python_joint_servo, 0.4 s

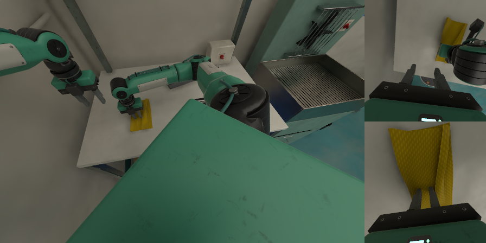R joints 59 49 -73 110 69 -92 100, 523 -244 15, -3 -3 -100, -67 -74 4, 20. L joints 115 -4 -113 78 120 -73 31, 564 -134 216, 0 0 -100, -67 -74 0, 50. Torso joints 657. Camera 94 -60 584, 30 -44 -85, -83 -56 0
right.servo_j([1.035, 0.854, -1.273, 1.914, 1.213, -1.613, 1.748])
right.gripper.move(0.020)
left.servo_j([1.998, -0.073, -1.974, 1.364, 2.095, -1.273, 0.536])
left.gripper.move(0.050)
torso.move(0.657)

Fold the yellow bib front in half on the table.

right.servo_j([1.023, 0.881, -1.268, 1.936, 1.210, -1.596, 1.744])
right.gripper.move(0.042)
left.servo_j([1.998, -0.073, -1.974, 1.363, 2.096, -1.274, 0.535])
